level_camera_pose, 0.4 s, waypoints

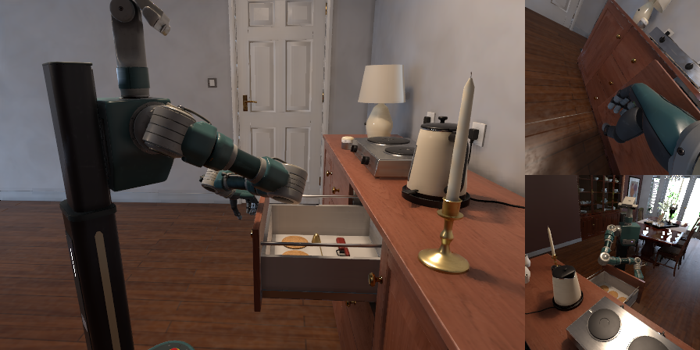R -76 492 1189, 15 98 13, 71 -20 68, 30, tips 16 24 124, 21 70 125, 4 69 125, -13 69 121, -28 72 109. Camera 590, 0 27 96, 100 1 0
R481623547515598513571480568030t500500500i500500500m500500500r500500500l500500500

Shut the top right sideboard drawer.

R482624547
